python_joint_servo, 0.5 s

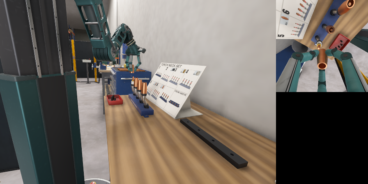R joints -96 24 104 -33 -102 -138, 91 443 215, 0 -1 -100, -77 -64 1, 23, tips 0 -18 152, 17 10 151, -18 11 152. Torso joints 813. Base. Camera 415 -341 283, -32 91 -26, 94 34 4
arm.servo_j([-1.677, 0.427, 1.812, -0.574, -1.775, -2.413])
arm.gripper.move(0.023)
arm.move_thumb(0.000, -0.018, 0.152)
arm.move_index(0.017, 0.010, 0.151)
arm.move_middle(-0.018, 0.011, 0.152)
torso.move(0.813)
base.move(0.000, 0.000, 0.000)

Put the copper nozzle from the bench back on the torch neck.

arm.servo_j([-1.663, 0.424, 1.734, -0.559, -1.688, -2.378])
arm.gripper.move(0.008)
arm.move_thumb(0.000, 0.010, 0.135)
arm.move_index(-0.017, -0.009, 0.126)
arm.move_middle(0.016, -0.009, 0.125)
